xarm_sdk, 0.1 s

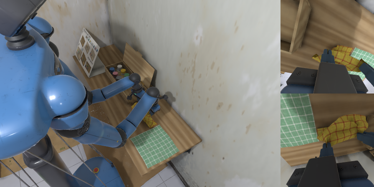R 534 -3 926, 11 15 -98, -7 99 14, 2. L 528 133 904, 15 -7 -99, 22 -97 10, 2. Base. Camera 78 -659 1900, 35 62 -71, 87 -50 -1
right.set_servo_cartesian([534.4, -2.5, 925.6, 172.0, 6.6, -176.6])
right.set_gripper_position(20)
left.set_servo_cartesian([527.7, 132.6, 903.5, 174.1, -7.5, 13.5])
left.set_gripper_position(21)
base.move(0.0, 0.0, 0.0)

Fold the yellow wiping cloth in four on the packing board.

right.set_servo_cartesian([536.4, 13.2, 912.6, 170.7, 5.6, -175.5])
right.set_gripper_position(0)
left.set_servo_cartesian([526.8, 147.6, 884.5, 174.4, -6.5, 16.2])
left.set_gripper_position(3)
base.move(0.1, 0.0, 0.0)
